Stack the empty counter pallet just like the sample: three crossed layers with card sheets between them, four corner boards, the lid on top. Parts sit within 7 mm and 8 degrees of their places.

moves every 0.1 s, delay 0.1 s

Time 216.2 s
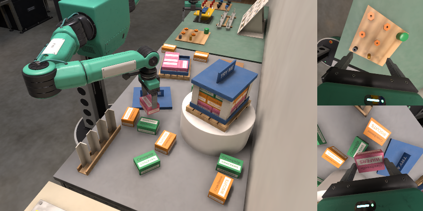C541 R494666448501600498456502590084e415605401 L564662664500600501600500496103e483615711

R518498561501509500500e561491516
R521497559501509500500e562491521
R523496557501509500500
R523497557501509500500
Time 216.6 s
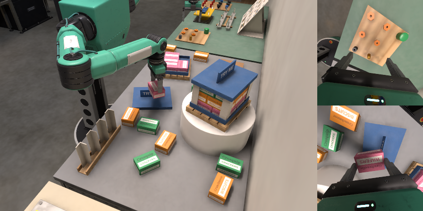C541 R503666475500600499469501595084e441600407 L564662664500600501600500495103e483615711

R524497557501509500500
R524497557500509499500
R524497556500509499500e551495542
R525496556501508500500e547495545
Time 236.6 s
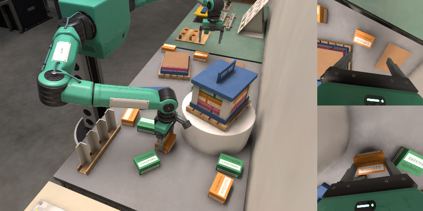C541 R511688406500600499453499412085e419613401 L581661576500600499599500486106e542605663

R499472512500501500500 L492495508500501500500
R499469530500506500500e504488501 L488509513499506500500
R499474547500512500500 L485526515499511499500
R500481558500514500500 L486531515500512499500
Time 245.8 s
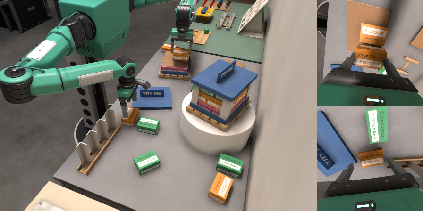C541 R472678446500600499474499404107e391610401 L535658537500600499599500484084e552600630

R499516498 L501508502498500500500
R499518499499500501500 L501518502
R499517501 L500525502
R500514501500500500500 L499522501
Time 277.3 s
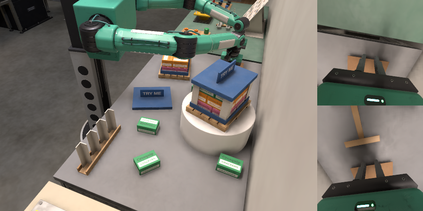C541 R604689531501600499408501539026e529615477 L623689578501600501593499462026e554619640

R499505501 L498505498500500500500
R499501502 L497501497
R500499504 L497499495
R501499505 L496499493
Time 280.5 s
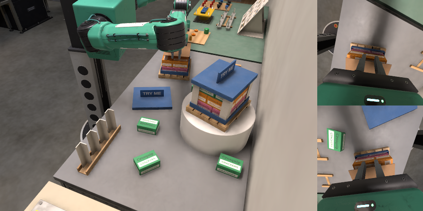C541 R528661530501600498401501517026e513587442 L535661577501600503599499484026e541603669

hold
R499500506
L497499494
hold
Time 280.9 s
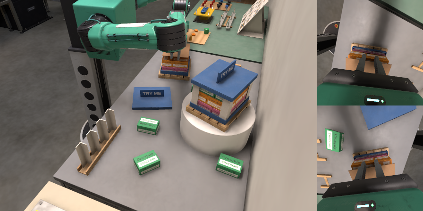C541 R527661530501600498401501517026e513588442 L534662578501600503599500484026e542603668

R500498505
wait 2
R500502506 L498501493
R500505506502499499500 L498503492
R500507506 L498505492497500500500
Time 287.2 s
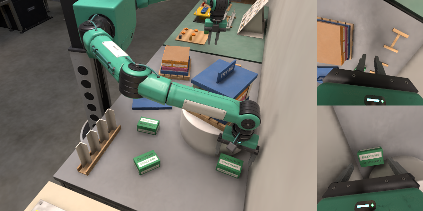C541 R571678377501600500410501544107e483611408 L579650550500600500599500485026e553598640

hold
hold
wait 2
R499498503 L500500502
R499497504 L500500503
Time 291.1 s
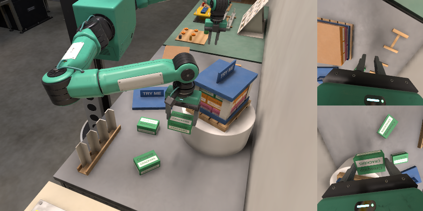C541 R522647399501600498407502536085e429606394 L579650550500600500599500485026e553598640

R477487559500498501500
R479488560500498501500e502494500
R482489561501497501500e509490500
R485489562
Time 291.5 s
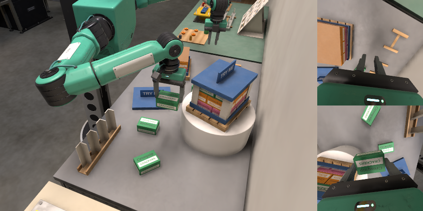C541 R512642424502600498406502533085e426606394 L579650550500600500599500485026e553598640

R488491563501498501500
R492492564501498500500
R495494564501498500500e542477507
R498495564501497500500
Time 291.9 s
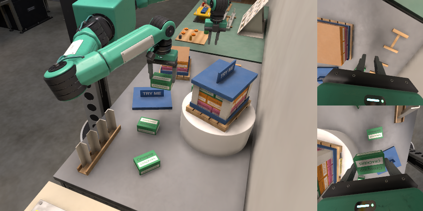C541 R508638450502600499404502530085e435600394 L579650550500600500599500485026e553598640

R502495564
R506497564500498501500
R510499564500497501500e566471528
R513500565501497500500e565472535
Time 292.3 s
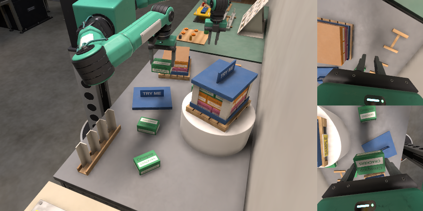C541 R509636477501600498404502526085e459589400 L579650550500600500599500485026e553598640

R514500564501498500500e563477540
R514500563501498500500e560482545
R514501563501498500500e556485549
R513502564501498500500e552488552
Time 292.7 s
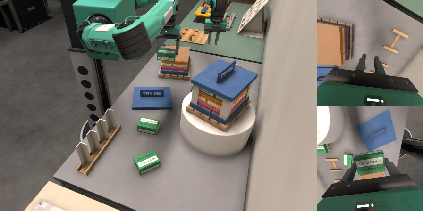C541 R516637504501600498403502523085e485578417 L579651550500600500599500485026e553598640

R512503564501498500500e548492555
R511505563501498500500e542494556
R507507560501498500500
R503509556501498500500
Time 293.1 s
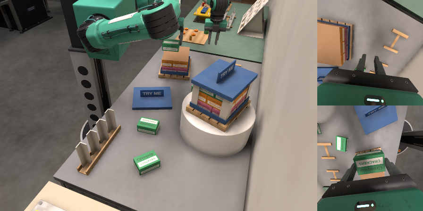C541 R522638530501600498402501520085e506572441 L579650550500600500599500485026e553598640

R500510548501498500500
R498512539
R497515526
R497516514501499500500
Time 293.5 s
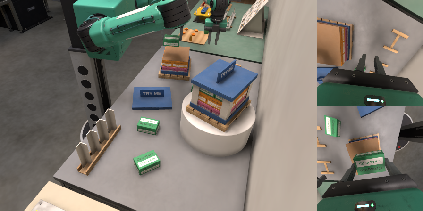C541 R523643551501600498402501517085e517573461 L579650551500600500599500485026e553598640

R498511506
R498506501
hold
R499500500
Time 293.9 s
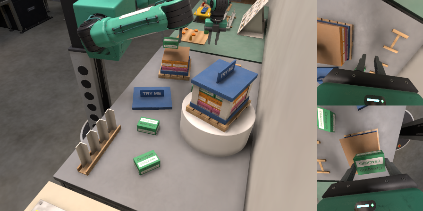C541 R523648555501600499401501517085e519576464 L579650551500600500599500485026e553598640

hold
hold
hold
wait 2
R498500498
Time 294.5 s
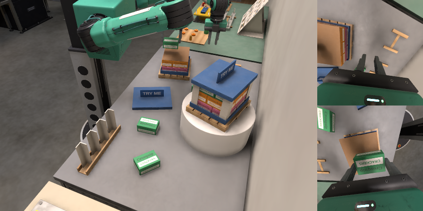C541 R523649555501600499401501517085e519576465 L579650551500600500599500485026e553598640

hold
R499499498
hold
hold
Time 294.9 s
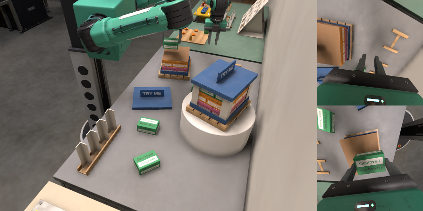C541 R523649554501600499401501517085e519576464 L579650551500600500599500485026e553598640

R500510502501501499500
R502521503502501499500e504509502
R501522502e505511502
R500516500e504510501
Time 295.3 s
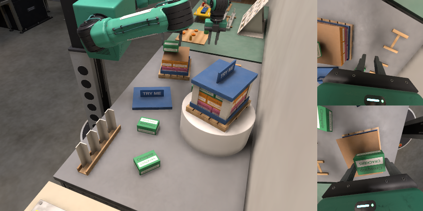C541 R524655555502600500402502518085e520578465 L579650551500600500599500485026e553598640

R499510499
R498505500
R498501500
hold
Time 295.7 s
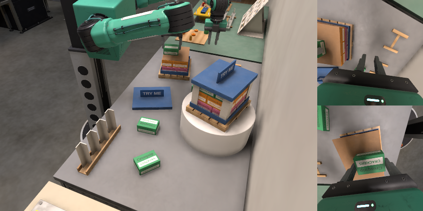C541 R524659555502600500402502517085e521581465 L579650551500600500599500485026e553598640

hold
R499500500500500500522
hold
hold
hold
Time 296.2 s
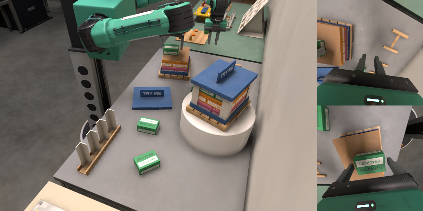C541 R524659555502600500402502517107e522581466 L579650551500600500599500485026e553598640

R498493496
R497483491
R494483478500501500500
R489494460500502500500
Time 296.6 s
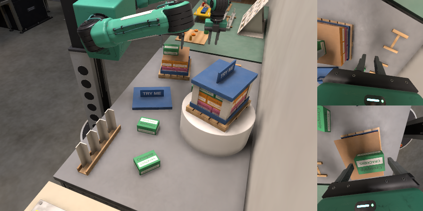C541 R523656554502600500402502517107e520579463 L579651551500600500599500485026e553598640

R486504447
R486507441500502500500e472507445
R485508441e466507443
R485507442500502500500e461509444
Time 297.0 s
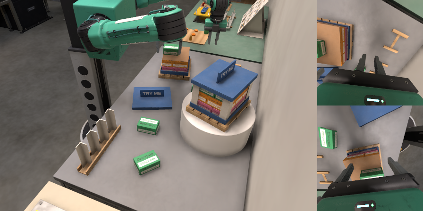C541 R518656533502600501402502520107e510580442 L579651550500600500599500485026e553598640

R485507442499502500500e456511444
R485507441499502500500e450513448
R486508442
R486507442499502500500
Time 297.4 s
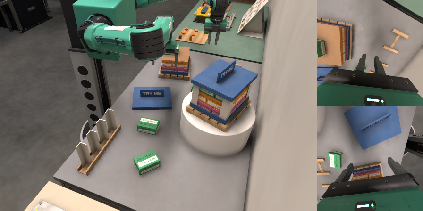C541 R512660507502600501403502523107e490584418 L579650550500600500599500485026e553598640

R486507441
R486507442499502500500e431521466
R486508442499502500500e428521473
R486507442499502500500
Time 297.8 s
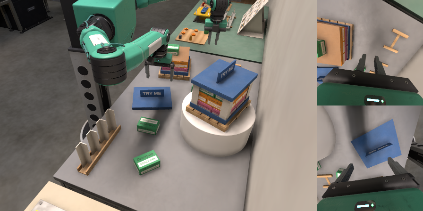C541 R505663481502600501403501525107e461594400 L579650550500600500599500485026e553598640

R486507442499502501500
R487507441499502501500
R488507443498502500500
R488506447498502500500
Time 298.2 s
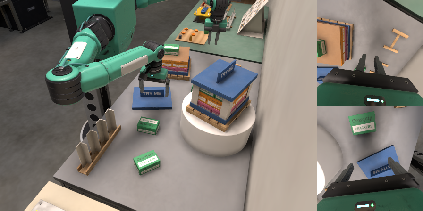C541 R499667455501600501404501528107e428606394 L579650550500600500599500485026e553598640

R489507453
R491510461499501500500
R494514473
R497517486499501500500
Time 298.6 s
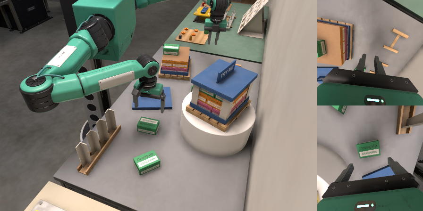C541 R493671435501600501405501530107e408615396 L579650550500600500599500485026e553598640

R499515495
R500509499
hold
R499500501
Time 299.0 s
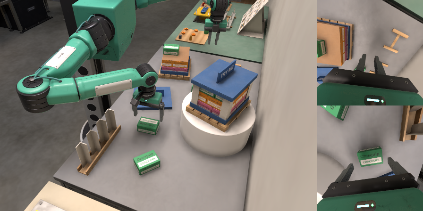C541 R493677431501600500405501531107e406616397 L579650550500600500599500485026e553599640

hold
hold
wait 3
R500498503
hold
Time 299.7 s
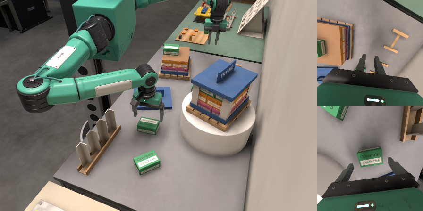C541 R493678431501600500405501531107e406616397 L579650550500600500599500485026e553598640

R500499502
hold
hold
R498507500500499500495
R498516499
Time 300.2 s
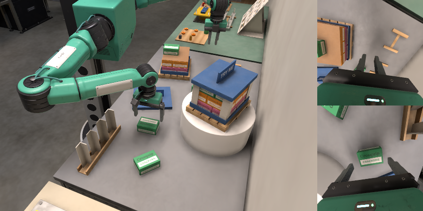C541 R493678431501600500405501531107e406615396 L579650550500600500599500485026e553598640

R498519499
R498516500500499500500
R498513501
R499509501
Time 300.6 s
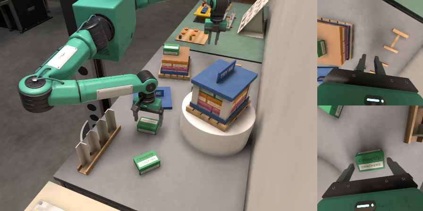C541 R492685430501600500404501529102e407615396 L579650550500600500599500485026e553598640

R500505501
hold
R499499501
hold
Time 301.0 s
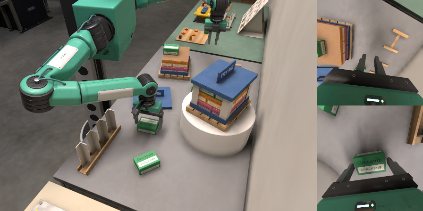C541 R492689430501600500404501529102e407615396 L579650550500600500599500485026e553598640

R499498501500500500477
hold
hold
hold
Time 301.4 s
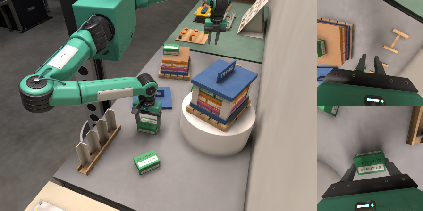C541 R492688430501600500404500529085e407615396 L579650550500600500599500485026e553598640

R499497502
R500486506499500499491
R503475513
R507472529500499500500
R510474544
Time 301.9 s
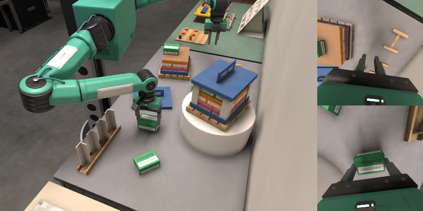C541 R493683433501600499404502529084e408615396 L579650550500600500599500485026e553598640

R512477552500498501500e553480494 Le500501500
R513479555500498500500e561473497
R513479556500498500500
R512480558501498500500
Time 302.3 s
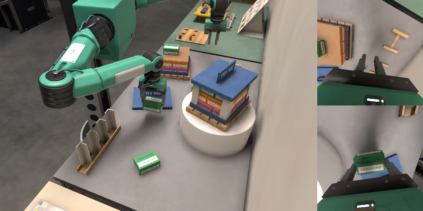C541 R499673454501600499404501527084e429607394 L579650550500600500599500485026e553598640

R512480558501498500500
R513480557501498500500e571471522
R513480557501498500500e569469529
R513480557e565470535
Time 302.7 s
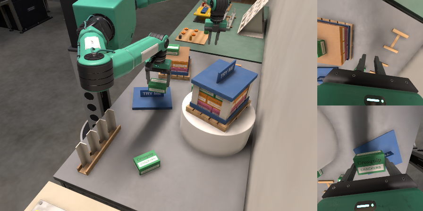C541 R505664478501600499403501524084e459594399 L579650550500600501599500485026e553598640

R514480557501498500500
R514480557500498500500
R514481557500498500500
R514481557501498500500e545480548
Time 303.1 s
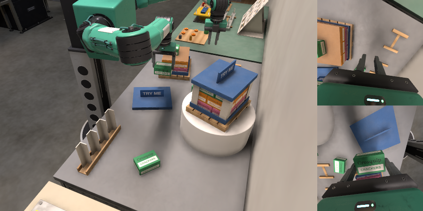C541 R512656503501600498402501522084e487582416 L579650550500600500599500485026e553598640

R513482553501498500500e537482547
R511483549e531488544
R510486542501499499500e524492539
R509489536501499499500e518493532
